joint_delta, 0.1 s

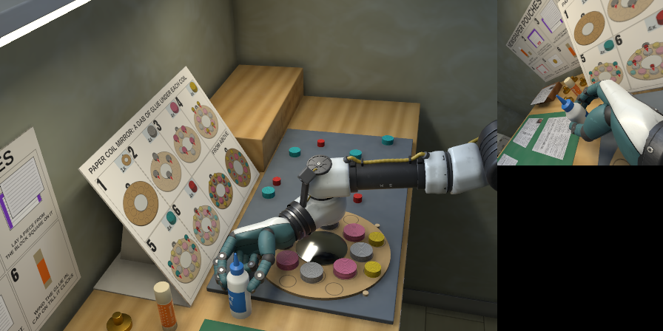R joints 18 13 66 87 -43 -3, 575 -148 63, 23 92 -31, 97 -24 -1, 29, tips 15 23 124, 24 67 125, 7 68 126, -10 41 56, -22 41 51. Torso joints 435. Base. Camera 465 486 684, 10 -84 -53, -99 -8 -7

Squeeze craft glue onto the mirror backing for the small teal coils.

R496501509501502499485t501519495i499490498m499489496r499502499l501500501 B500500500
